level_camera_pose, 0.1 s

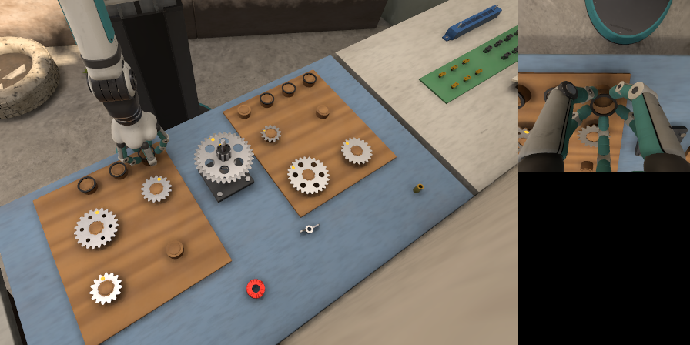R -254 728 445, 0 100 0, 94 0 -35, 40, tips 0 -28 147, 27 -9 147, 17 23 147, -17 23 147, -27 -9 147. Base. Camera 770, 4 88 47, 100 -5 0
R437682361500600500594500465040t500500500i500500500m500500500r500500500l500500500 B500500500

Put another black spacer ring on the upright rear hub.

R443672360500600500594500465025t500502499i497501499m498498499r502497499l501501499
